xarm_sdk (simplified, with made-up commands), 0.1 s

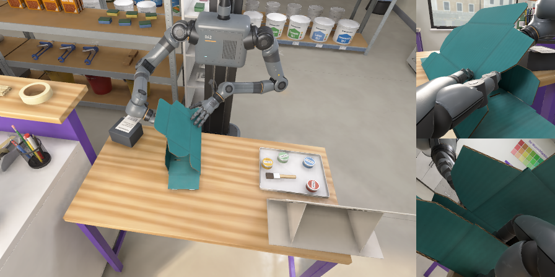R 502 -193 826, 2 44 -90, 2 90 44, 11, tips 17 34 123, 25 61 125, 6 61 125, -14 61 121. L 353 -94 817, 3 -65 -76, -98 14 -17, 50, tips 71 -88 86, 34 -147 92, 6 -161 90, -22 -148 93. Base. Camera 1391 76 1752, -68 -6 -73, -13 99 3
right.set_servo_cartesian([501.7, -192.7, 825.8, 154.0, 0.4, 178.5])
right.set_gripper_position(97)
right.move_thumb(17.2, 33.5, 123.3)
right.move_index(24.7, 60.8, 125.0)
right.move_middle(5.6, 61.2, 124.8)
right.move_ring(-13.8, 60.9, 120.5)
left.set_servo_cartesian([352.8, -94.4, 817.4, -167.6, -39.2, -106.4])
left.set_gripper_position(440)
left.move_thumb(70.5, -87.6, 85.8)
left.move_index(33.8, -146.5, 91.5)
left.move_middle(5.6, -161.1, 90.2)
left.move_ring(-22.3, -147.8, 92.7)
base.move(0.0, 0.0, 0.0)

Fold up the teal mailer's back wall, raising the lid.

right.set_servo_cartesian([501.7, -192.5, 826.0, 154.0, 0.3, 178.4])
right.set_gripper_position(65)
right.move_thumb(18.2, 37.3, 122.4)
right.move_index(25.0, 60.9, 125.0)
right.move_middle(5.6, 61.3, 124.8)
right.move_ring(-14.2, 60.9, 120.5)
left.set_servo_cartesian([352.8, -93.4, 810.4, -168.8, -33.6, -107.1])
left.set_gripper_position(429)
left.move_index(33.8, -144.6, 93.7)
left.move_middle(5.6, -160.1, 90.2)
left.move_ring(-22.3, -148.2, 93.0)
base.move(-0.2, 0.0, 0.0)
